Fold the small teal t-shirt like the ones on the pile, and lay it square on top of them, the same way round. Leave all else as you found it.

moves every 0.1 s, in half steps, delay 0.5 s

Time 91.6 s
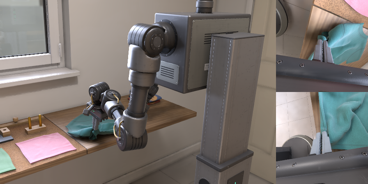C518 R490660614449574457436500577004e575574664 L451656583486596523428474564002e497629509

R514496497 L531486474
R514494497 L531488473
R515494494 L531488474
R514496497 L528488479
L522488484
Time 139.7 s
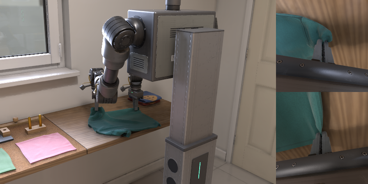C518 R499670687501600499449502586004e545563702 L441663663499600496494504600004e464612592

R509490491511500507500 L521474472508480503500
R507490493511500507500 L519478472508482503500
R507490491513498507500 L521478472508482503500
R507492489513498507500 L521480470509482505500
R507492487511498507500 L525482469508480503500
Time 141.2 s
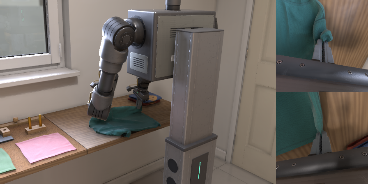C518 R503665681484596523449472581004e549563704 L454649646487598513454483587004e458622567

R509506489513498507500 L517518474509482505500
R507508489513498507500 L517524474508482503500
R505506491511500507500 L516524476508482503500
R503504494507500505500 L510516485
L505506493502494500500
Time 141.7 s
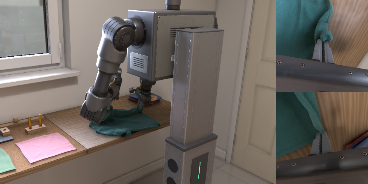C518 R504664678479592532450461578004e546566702 L460651638481597517441476577004e452622559

hold
hold
hold
hold
R498500502 L495498507498506498500
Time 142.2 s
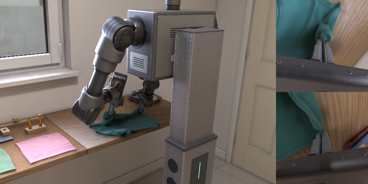C518 R506666675473588540452452573004e544571698 L463656632475595520432468566004e445620554

R496500504498500498500 L490494515496512498500
R495500507 L486492520494514497500
R494498505496500498500 L484494522494516497500
R496498504496500498500 L482496524494516497500
R498500504496500496500 L482498524494518497500
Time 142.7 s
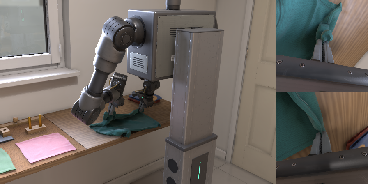C518 R506666675473587540452451573004e544571698 L464656632476595520431469566004e445621554

R496500504496500496500 L481496526493518495500
R495500507496500498500 L479496528491518495500
R497500506496502498500 L477496529491520495500
R499500506496500496500 L479498528493520495500
R497500506496500496500 L479500528493520495500
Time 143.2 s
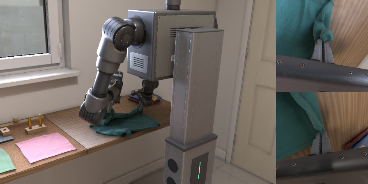C518 R505666677475589538451454574004e545569699 L460654638481597518440474576004e452623556

R495498507496500496500 L479500528491520495500
R495498507496500496500 L479502530492520497500
R497500506496500496500 L479506530494520497500
R497502506496500498500 L479510530493518495500
R496502504496502498500 L479510528493518495500
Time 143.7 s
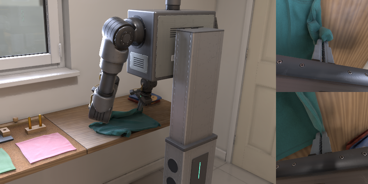C518 R504666678477591535450458576004e546568701 L455654645489598514452483586004e460624563

R496500504496502498500 L479510526494518497500
R496500504496500496500e496490502 L478508524494516497500
R497500506e496490502 L480508524494514497500
R497500506498500498500 L482510522496514496500
L490506515
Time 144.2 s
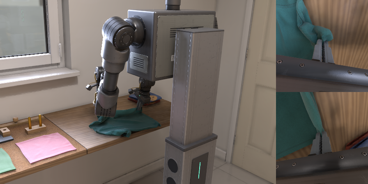C518 R503666680479593532449462578004e547566702 L450655652495600508467491594004e465621573

hold
L500498500500500500500
L500500498
R500500500
hold
